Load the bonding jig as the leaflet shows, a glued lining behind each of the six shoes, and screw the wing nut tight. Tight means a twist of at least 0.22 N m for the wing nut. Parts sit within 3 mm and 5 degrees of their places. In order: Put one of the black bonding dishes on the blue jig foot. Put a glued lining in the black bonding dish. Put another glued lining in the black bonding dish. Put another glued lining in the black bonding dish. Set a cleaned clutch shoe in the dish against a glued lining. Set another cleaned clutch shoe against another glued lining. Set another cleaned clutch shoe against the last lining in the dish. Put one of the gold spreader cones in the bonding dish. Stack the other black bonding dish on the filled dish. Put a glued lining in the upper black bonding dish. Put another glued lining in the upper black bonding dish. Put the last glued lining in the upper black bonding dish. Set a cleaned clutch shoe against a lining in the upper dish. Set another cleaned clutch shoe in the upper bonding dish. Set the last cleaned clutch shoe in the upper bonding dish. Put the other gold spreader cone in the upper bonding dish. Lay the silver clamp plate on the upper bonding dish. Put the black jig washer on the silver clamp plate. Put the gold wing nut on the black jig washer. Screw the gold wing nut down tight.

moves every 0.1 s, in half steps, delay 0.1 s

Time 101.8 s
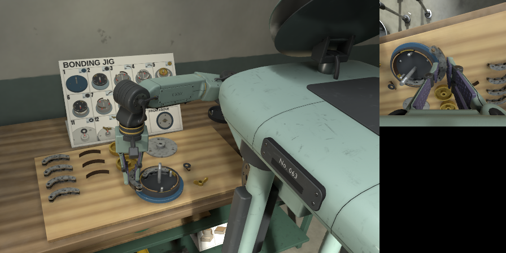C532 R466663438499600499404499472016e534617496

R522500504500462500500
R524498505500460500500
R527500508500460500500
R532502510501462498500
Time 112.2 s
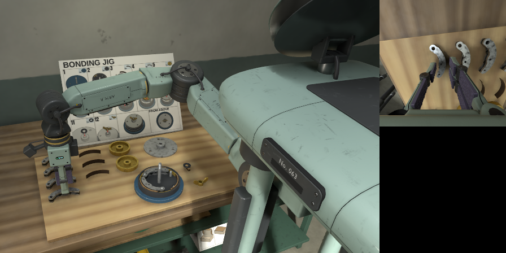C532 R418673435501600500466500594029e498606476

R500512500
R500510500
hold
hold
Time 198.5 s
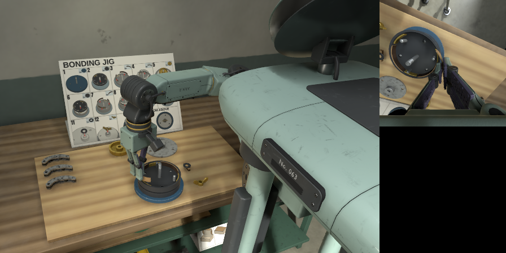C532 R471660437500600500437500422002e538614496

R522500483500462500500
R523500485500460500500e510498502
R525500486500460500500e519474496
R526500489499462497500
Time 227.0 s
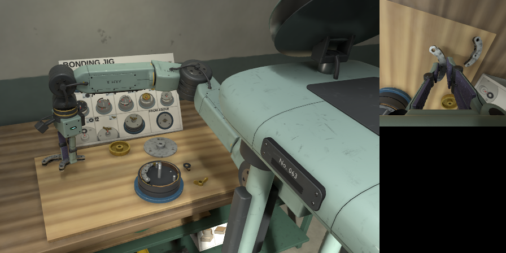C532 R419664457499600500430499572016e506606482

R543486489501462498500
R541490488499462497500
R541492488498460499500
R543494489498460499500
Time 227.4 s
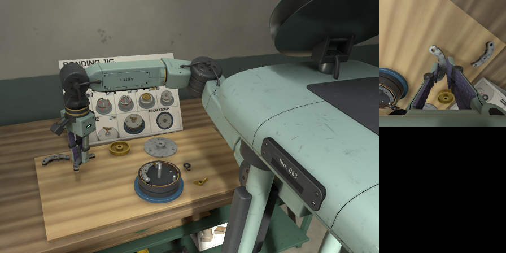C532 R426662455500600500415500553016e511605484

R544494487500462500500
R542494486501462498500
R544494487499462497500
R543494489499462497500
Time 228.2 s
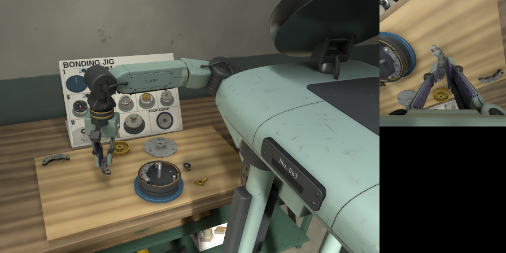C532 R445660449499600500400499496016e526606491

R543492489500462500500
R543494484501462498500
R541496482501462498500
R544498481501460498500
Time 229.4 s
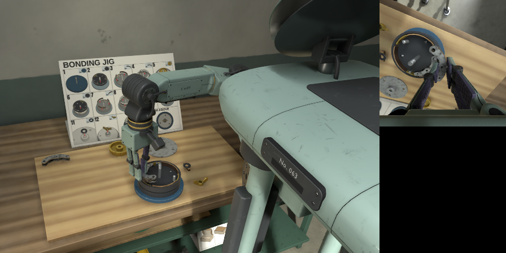C532 R471658438500600500434500425016e539612495

R523498485500462500500e517478496
R520498486500462500500
R520500486498460499500
R521500489499462497500
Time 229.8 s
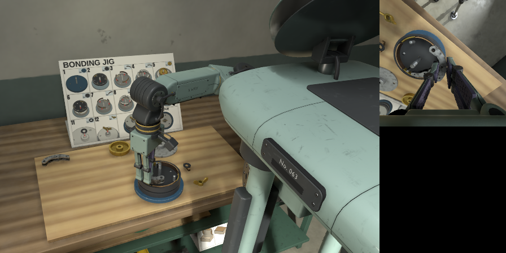C532 R476658435499600500458500409016e542611495

R521500489501462498500
R523500492500462500500e510504502
R524500494500462500500e524484499
R525498497500462500500e526486499
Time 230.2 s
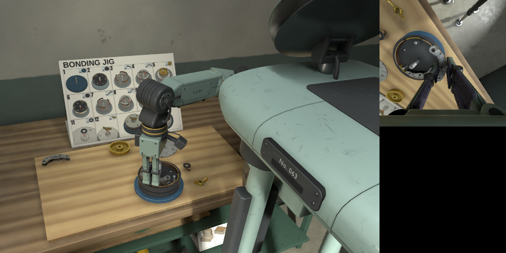C532 R481658433500600500487500401016e544613496

R524498499500462500500
R522500511500462500500
R519502522500462500500
R517502528501462498500e535512503
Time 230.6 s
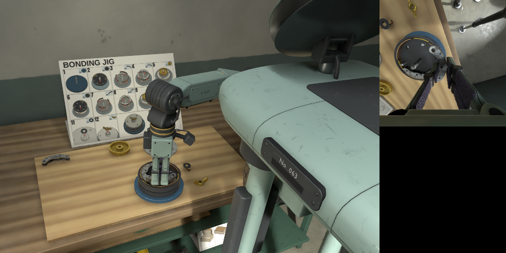C532 R486658435499600500515500401016e549617497

R513502527501466498500e541492499
R508506518501478498500
R503510508
R499510502
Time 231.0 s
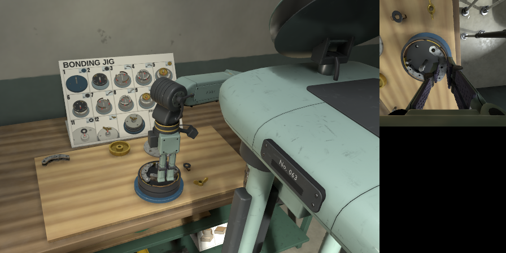C532 R488660439501600500532500405016e554617497

R500506500
R500502500
hold
hold
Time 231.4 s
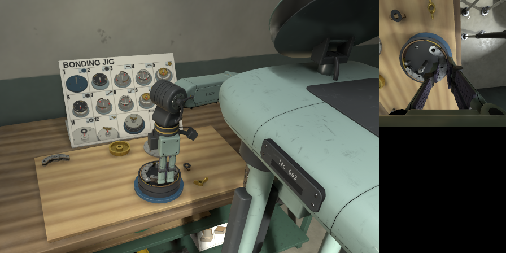C532 R488661439501600500531500405016e554617497

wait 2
R500500500499500502500
hold
R497500501
R497502501
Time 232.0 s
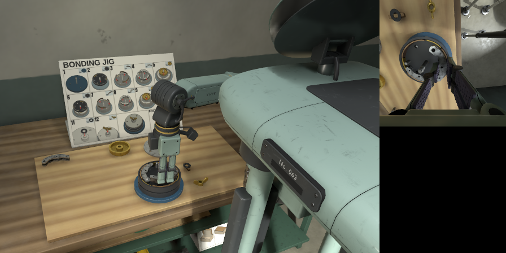C532 R488661439500600500531500405016e555618497

R497504501
R500504500
R500504500
R500504500
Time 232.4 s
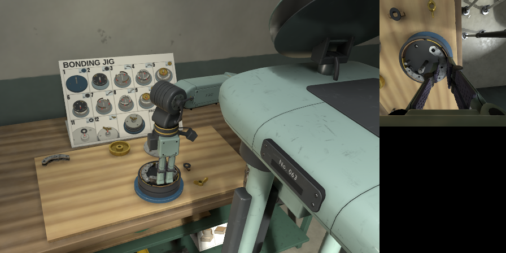C532 R487662439500600500531500405016e555618497

hold
hold
R500500500
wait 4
R500500500
R500502500
hold
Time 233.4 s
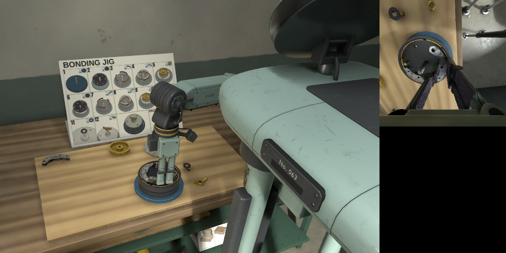C532 R487662439500600500531500405016e555618497

R500504500
R500504500
R500506500500498500500
R501504498e500496500
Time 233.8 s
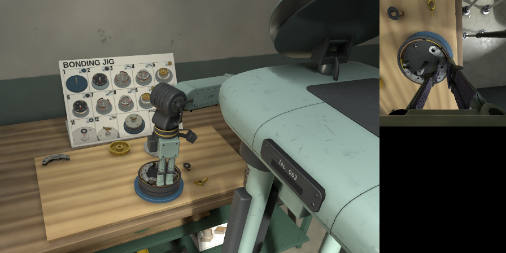C532 R487663439500600500531500405016e555619497

R500504500500496500500
R500504500
R500504500500496500500
hold
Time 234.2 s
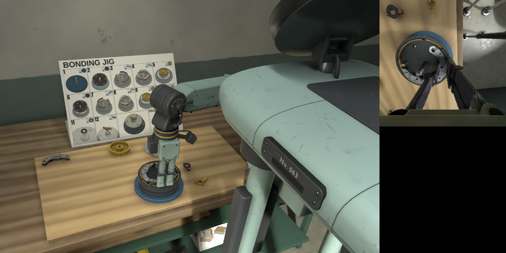C532 R488665439500600500533500406016e555619498

hold
hold
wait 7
R500500500500500500515
R500500500500500500505
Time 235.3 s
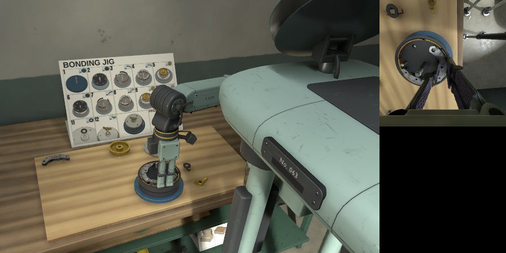C532 R488665439500600500534500406016e555619498

hold
hold
R501500498500500500504
hold
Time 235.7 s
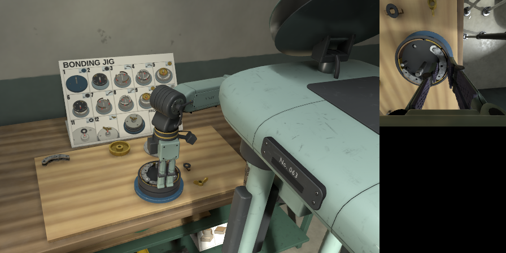C532 R488665439500600499534500406022e555619498

R500498500
hold
hold
hold
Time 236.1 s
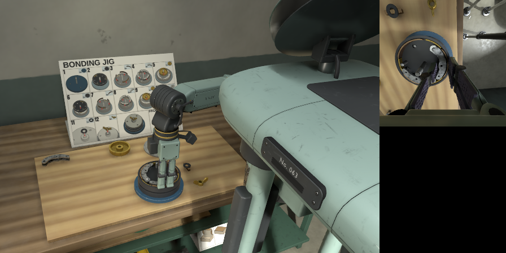C532 R488664439500600499534499406025e555619498

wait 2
R501500496500500500507
R502500494
R502500494
R500502494
R501506496
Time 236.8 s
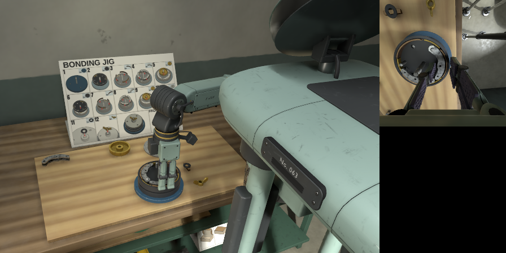C532 R488664438500600500534500406032e554619498

R501510498
R500510500
R500508500
R501504498
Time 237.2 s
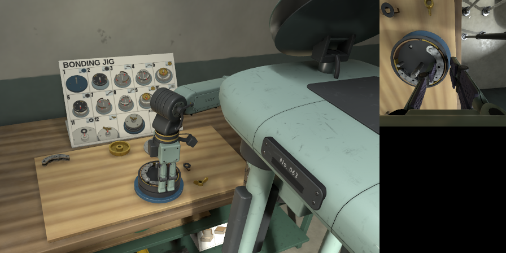C532 R488666438500600499534499406032e554620498

hold
R501500496
hold
hold
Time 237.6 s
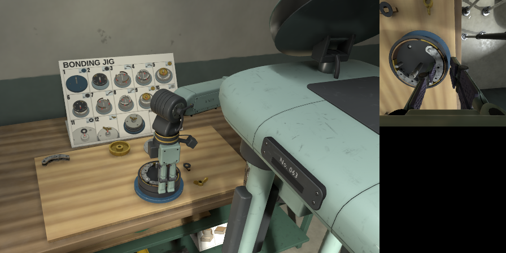C532 R488667437500600499534499406033e554620498

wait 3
R499500502
R499498504
hold
hold
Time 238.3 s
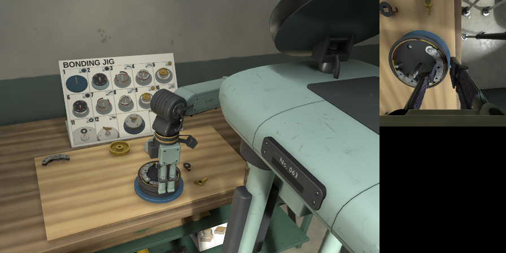C532 R488666437500600499534499406032e554620498

hold
R500498500
R500496500
R499492502
R499488502500500500503
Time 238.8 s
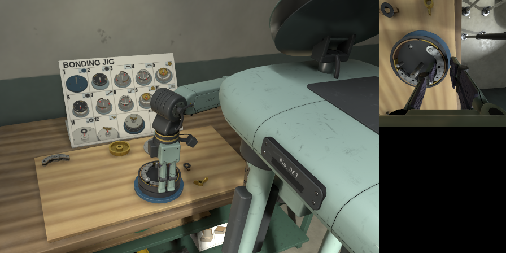C532 R488665438500600499534500406032e554619498

R500476500
R498468499
R489472496500512500495
R479482492500524500494
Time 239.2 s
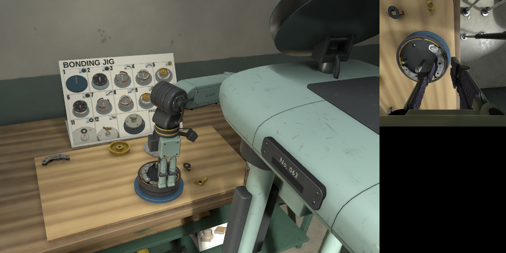C532 R487660437500600499532499405035e553616497

R472490489500534500500
R468494490500538500500
R468496490500540500500
R468498490502540501500e473462487
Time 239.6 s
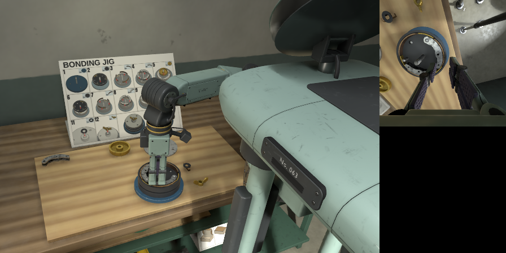C532 R481658435500600500506500400029e547610496

R467498496502538501500
R464498503500538500500
R462500511500540500500
R462502511499540502500
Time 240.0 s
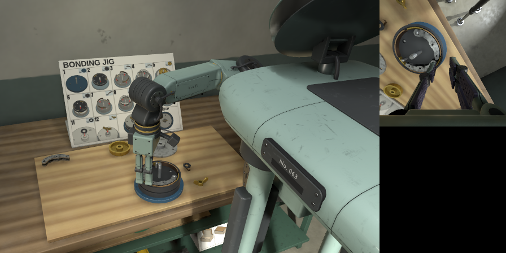C532 R474658435501600500478501403029e542604493

R461502513499540502500
R461500513500538500500
R461500513500538500500e474492494
R459500512501540503500e470514501
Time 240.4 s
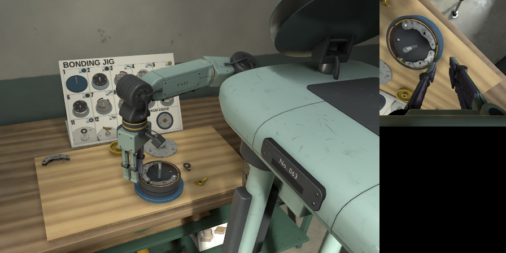C532 R466658437501600500454500411029e539601492

R461500513501538503500
R463502513500538500500
R463500513500540500500
R462500511500540500500
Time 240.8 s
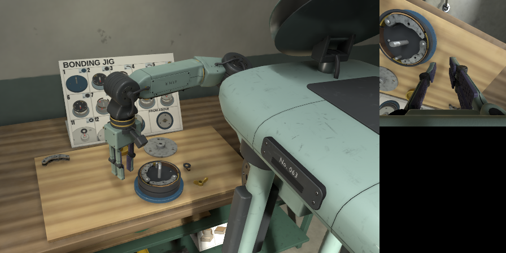C532 R458659440501600500431500427029e533602492

R462502511501538503500
R461502513501540503500e476498491
R463502513500538500500e470522499
R463502513500538500500e470526501
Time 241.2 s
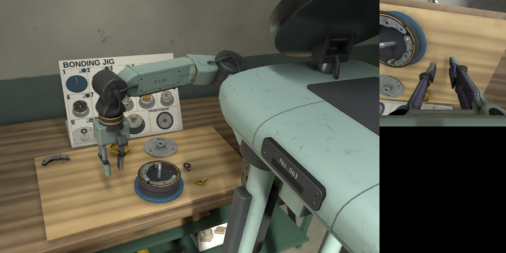C532 R449659443500600500412501453029e526602490

R461502513499540502500
R463502513502540501500
R463504518502538501500
R463506524500538500500
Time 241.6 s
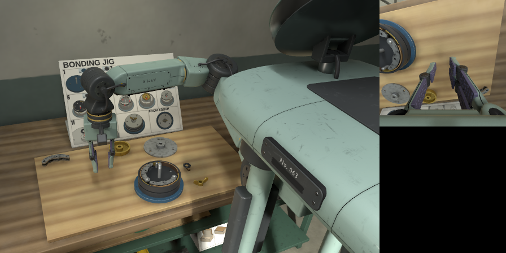C532 R441660446500600501402501480029e521603488

R461506528499540502500
R461506528499540502500
R459506527502538501500
R459506527502538501500
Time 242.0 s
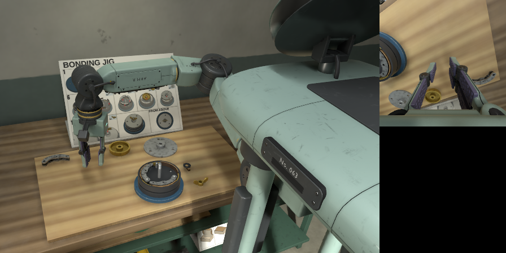C532 R433661452501600500400501508029e516603486

R462506526502540501500
R464506527499540502500
R462504526499538502500
R460504525502538501500
